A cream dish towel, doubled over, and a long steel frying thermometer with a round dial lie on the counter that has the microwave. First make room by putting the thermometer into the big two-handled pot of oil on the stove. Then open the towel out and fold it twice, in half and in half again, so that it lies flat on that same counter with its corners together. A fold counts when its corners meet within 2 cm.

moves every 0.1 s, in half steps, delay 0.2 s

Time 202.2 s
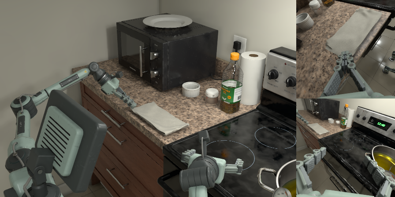C528 R542653450534542584593500463116e515669324 L476696607570570489485500401000e370672559

hold
L500500500
hold
hold
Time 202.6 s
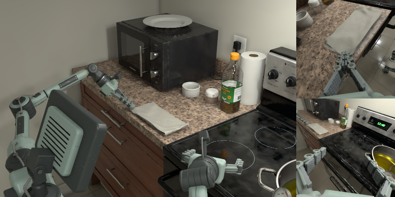C528 R542653450534542584593500463116e515669324 L475697608570571489485500401000e370672559

L500504500
L500510500
L500510500
L500508500
L500506500
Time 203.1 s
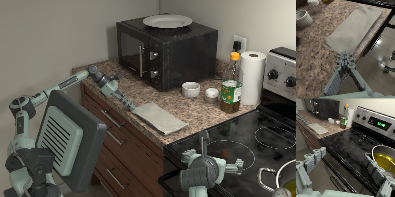C528 R542653450534542584593500463116e515669324 L475698608570571489485500401000e369673559

hold
hold
L499484502499498502500
L502464504496496502500
L512458514487488500500
